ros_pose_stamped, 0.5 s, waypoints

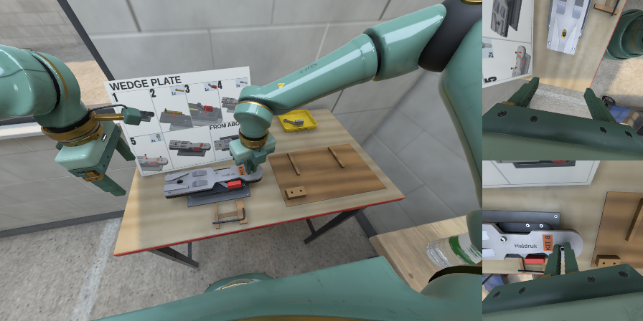R 421 -90 81, -1 0 -100, 27 -96 0, 8. L 401 219 171, 0 0 -100, -100 -1 0, 88. Base. Head -10 52. Camera 150 -13 481, 61 -11 -79, -17 -98 0
right_pose: {position: {x: 0.4210, y: -0.0905, z: 0.0811}, orientation: {x: 0.991, y: 0.135, z: -0.003, w: 0.001}}
right_gripper: {position: 0.0083}
left_pose: {position: {x: 0.4011, y: 0.2189, z: 0.1707}, orientation: {x: -0.711, y: 0.703, z: -0.002, w: 0.000}}
left_gripper: {position: 0.0879}
base: {forward: 0.0000, left: 0.0000, turn_left: 0.000}
head: {pan: -0.174, tilt: 0.907}

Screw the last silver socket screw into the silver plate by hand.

right_pose: {position: {x: 0.4222, y: -0.0914, z: 0.0806}, orientation: {x: 0.896, y: -0.444, z: -0.002, w: 0.000}}
right_gripper: {position: 0.0000}
left_pose: {position: {x: 0.4013, y: 0.2189, z: 0.1706}, orientation: {x: -0.711, y: 0.703, z: -0.002, w: 0.000}}
base: {forward: 0.0002, left: -0.0001, turn_left: 0.000}
head: {pan: -0.172, tilt: 0.904}
